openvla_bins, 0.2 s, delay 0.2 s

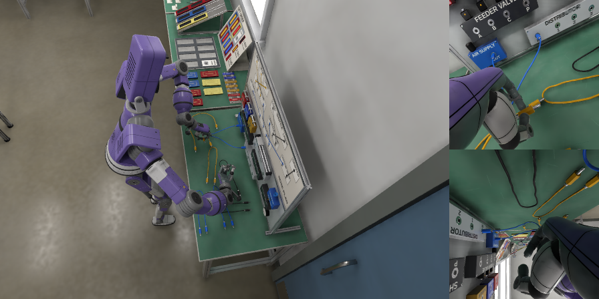R 40 79 1633, 40 -91 13, -49 -9 87, 6, tips 18 32 106, 18 62 107, 6 44 74, -10 41 66. L -128 -63 1814, -1 63 78, -96 22 -19, 1, tips 18 -35 106, 19 -56 108, 6 -45 63, -10 -43 56. Base. Camera 1576, 8 -52 -85

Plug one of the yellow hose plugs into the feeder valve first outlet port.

128 128 128 128 128 128 18 128 128 128 128 128 128 128 128 128 128 128 128 132 112 114 127 113 115 0 129 126 127 128 130 127 128 128 128 128 128 128 128 128 128
